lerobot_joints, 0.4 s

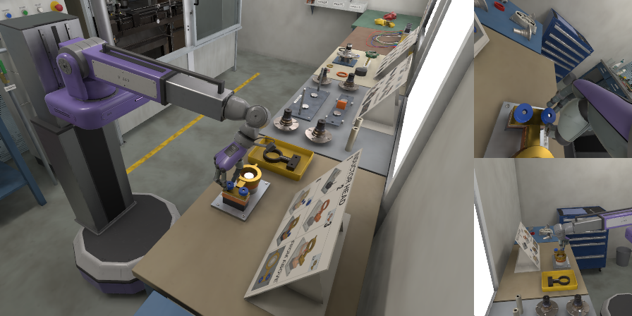R joints -6 85 180 -32 -103 119, 674 -38 955, 2 0 -100, -42 -91 0, 25, tips 8 27 121, 25 69 123, 6 66 123, -8 29 65, -18 31 57. Torso joints 711. Camera 1012 -617 1594, -37 69 -62, 86 51 4
{"j1.pos": -6.0, "j2.pos": 85.2, "j3.pos": 179.7, "j4.pos": -32.2, "j5.pos": -103.3, "j6.pos": 118.9, "grip.pos": 27, "thumb_x.pos": 8.1, "thumb_y.pos": 26.8, "thumb_z.pos": 121.1, "index_x.pos": 24.9, "index_y.pos": 68.6, "index_z.pos": 123.2, "middle_x.pos": 5.9, "middle_y.pos": 65.7, "middle_z.pos": 122.8, "ring_x.pos": -8.2, "ring_y.pos": 28.7, "ring_z.pos": 64.8, "little_x.pos": -17.6, "little_y.pos": 31.2, "little_z.pos": 56.6, "t1.pos": 711.4}

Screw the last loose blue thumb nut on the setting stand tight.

{"j1.pos": -5.5, "j2.pos": 90.5, "j3.pos": 110.6, "j4.pos": -38.7, "j5.pos": -89.7, "j6.pos": 101.2, "grip.pos": 58, "thumb_x.pos": 14.7, "thumb_y.pos": 12.4, "thumb_z.pos": 122.2, "index_x.pos": 23.9, "index_y.pos": 84.2, "index_z.pos": 123.2, "middle_x.pos": 6.5, "middle_y.pos": 82.7, "middle_z.pos": 123.2, "ring_x.pos": -9.1, "ring_y.pos": 30.9, "ring_z.pos": 76.8, "little_x.pos": -17.8, "little_y.pos": 32.1, "little_z.pos": 68.8, "t1.pos": 711.5}
